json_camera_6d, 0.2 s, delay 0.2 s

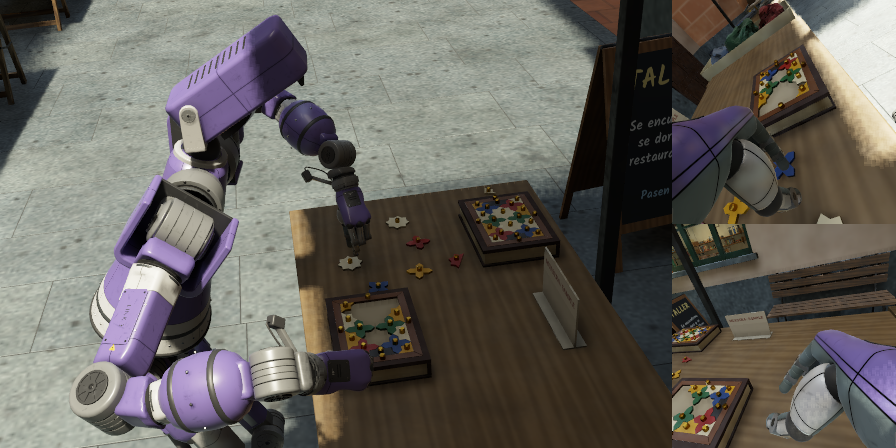R 21 242 1393, 4 24 97, 100 -9 -2, 15, tips 15 26 124, 15 68 125, 6 44 74, -10 40 66. L 40 54 1949, 9 86 51, -32 -46 83, 13, tips 15 -27 125, 15 -66 126, 6 -43 74, -10 -40 66. Base. Camera 1135, -9 -85 -51
{"right": {"position": [0.021, 0.242, 1.393], "rotation": [-0.079, -0.968, 0.240, 0.996, -0.087, -0.024], "gripper": 0.015, "thumb": [0.015, 0.026, 0.124], "index": [0.015, 0.068, 0.125], "middle": [0.006, 0.044, 0.074], "ring": [-0.010, 0.040, 0.066]}, "left": {"position": [0.040, 0.054, 1.949], "rotation": [-0.942, 0.240, -0.235, -0.323, -0.457, 0.829], "gripper": 0.013, "thumb": [0.015, -0.027, 0.125], "index": [0.015, -0.066, 0.126], "middle": [0.006, -0.043, 0.074], "ring": [-0.010, -0.040, 0.066]}, "base": [0.000, 0.000, 0.000]}

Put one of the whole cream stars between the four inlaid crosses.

{"right": {"position": [0.021, 0.242, 1.393], "rotation": [-0.078, -0.967, 0.241, 0.996, -0.087, -0.024], "gripper": 0.014, "thumb": [0.015, 0.026, 0.124], "index": [0.015, 0.068, 0.125], "middle": [0.006, 0.044, 0.074], "ring": [-0.010, 0.040, 0.065]}, "left": {"position": [0.032, 0.055, 2.006], "rotation": [-0.932, 0.252, -0.260, -0.352, -0.457, 0.817], "gripper": 0.013, "thumb": [0.015, -0.027, 0.125], "index": [0.015, -0.067, 0.126], "middle": [0.006, -0.043, 0.074], "ring": [-0.010, -0.040, 0.066]}, "base": [0.000, 0.000, 0.000]}
